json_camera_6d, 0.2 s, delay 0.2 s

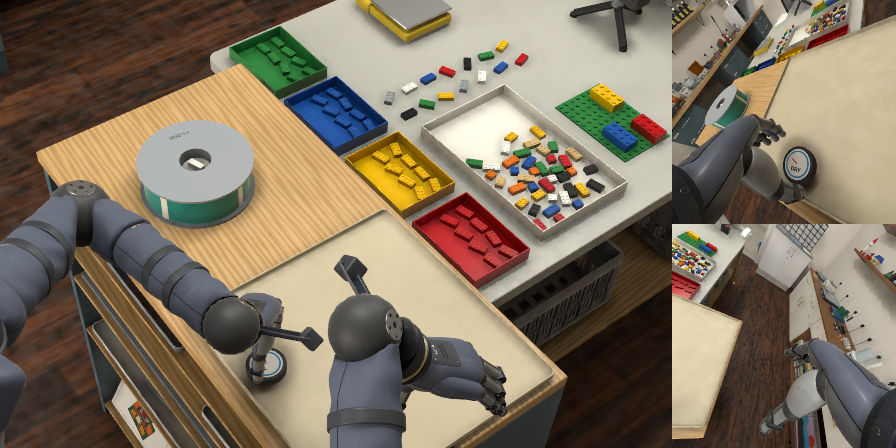R 119 204 1240, -3 67 74, 95 -21 22, 96, tips 15 -12 123, 21 106 124, 4 106 125, -13 107 122, -28 104 102. L -104 185 1592, -2 66 75, -19 74 -65, 80, tips 15 1 124, 21 -94 126, 4 -94 125, -12 -94 122, -27 -94 107. Camera 2218, 3 -67 -74
{"right": {"position": [0.119, 0.204, 1.240], "rotation": [-0.304, -0.710, 0.635, 0.952, -0.208, 0.222], "gripper": 0.096, "thumb": [0.015, -0.012, 0.123], "index": [0.021, 0.106, 0.124], "middle": [0.004, 0.106, 0.125], "ring": [-0.013, 0.107, 0.122], "little": [-0.028, 0.104, 0.102]}, "left": {"position": [-0.104, 0.185, 1.592], "rotation": [0.982, 0.156, -0.107, -0.187, 0.736, -0.650], "gripper": 0.080, "thumb": [0.015, 0.001, 0.124], "index": [0.021, -0.094, 0.126], "middle": [0.004, -0.094, 0.125], "ring": [-0.012, -0.094, 0.122], "little": [-0.027, -0.094, 0.107]}}

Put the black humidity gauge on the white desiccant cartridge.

{"right": {"position": [0.118, 0.204, 1.240], "rotation": [-0.304, -0.710, 0.635, 0.952, -0.208, 0.222], "gripper": 0.096, "thumb": [0.015, -0.012, 0.123], "index": [0.021, 0.106, 0.124], "middle": [0.004, 0.106, 0.125], "ring": [-0.013, 0.107, 0.122], "little": [-0.028, 0.104, 0.102]}, "left": {"position": [-0.102, 0.191, 1.592], "rotation": [0.983, 0.152, -0.101, -0.181, 0.736, -0.652], "gripper": 0.080, "thumb": [0.015, 0.000, 0.124], "index": [0.021, -0.094, 0.126], "middle": [0.004, -0.094, 0.125], "ring": [-0.012, -0.094, 0.122], "little": [-0.027, -0.094, 0.107]}}
